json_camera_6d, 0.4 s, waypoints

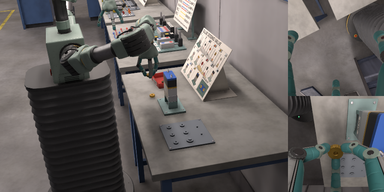R 27 -105 1651, 7 89 46, 93 10 -34, 24, tips 0 -21 146, 17 9 146, -17 9 146. L -192 -427 2057, 7 89 45, 25 42 -87, 142, tips 0 82 147, 71 -41 147, -71 -41 147. Base. Camera 864, -7 -89 -45
{"right": {"position": [0.027, -0.105, 1.651], "rotation": [0.348, -0.452, 0.822, 0.935, 0.097, -0.342], "gripper": 0.024, "thumb": [0.000, -0.021, 0.146], "index": [0.017, 0.009, 0.146], "middle": [-0.017, 0.009, 0.146]}, "left": {"position": [-0.192, -0.427, 2.057], "rotation": [0.965, -0.179, 0.194, 0.253, 0.421, -0.871], "gripper": 0.142, "thumb": [0.000, 0.082, 0.147], "index": [0.071, -0.041, 0.147], "middle": [-0.071, -0.041, 0.147]}, "base": [0.000, 0.000, 0.000]}

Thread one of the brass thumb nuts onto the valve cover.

{"right": {"position": [0.112, -0.132, 1.642], "rotation": [-0.135, -0.439, 0.888, 0.989, -0.121, 0.091], "gripper": 0.009, "thumb": [0.000, -0.007, 0.140], "index": [0.000, -0.001, 0.136], "middle": [0.002, 0.000, 0.136]}, "left": {"position": [-0.192, -0.427, 2.058], "rotation": [0.965, -0.178, 0.194, 0.253, 0.421, -0.871], "gripper": 0.142, "thumb": [0.000, 0.082, 0.147], "index": [0.071, -0.041, 0.147], "middle": [-0.071, -0.041, 0.147]}, "base": [0.000, 0.000, 0.000]}
